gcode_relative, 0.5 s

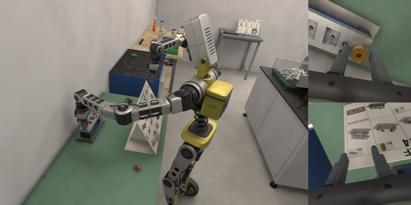R 365 4 303, 0 0 -100, -42 91 0, 44. L 532 451 103, 0 0 -100, -60 80 0, 38. Base. Camera -248 1038 910, 41 -73 -55, -83 -54 9

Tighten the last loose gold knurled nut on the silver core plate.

T2 G91 G1 X0.2 Y0.0 Z0.7 A0.0 B-0.1 C60.5 S37.6
